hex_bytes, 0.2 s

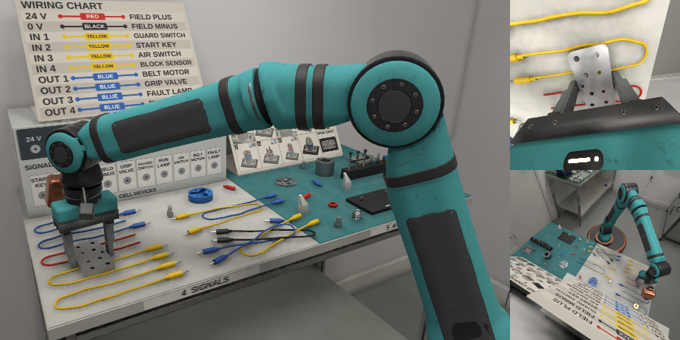R -315 468 751, 0 100 0, -80 0 -60, 63. Base. Camera 485, 1 35 94, 100 -2 0

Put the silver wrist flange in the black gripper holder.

7FD7FF80E800800800929800800800
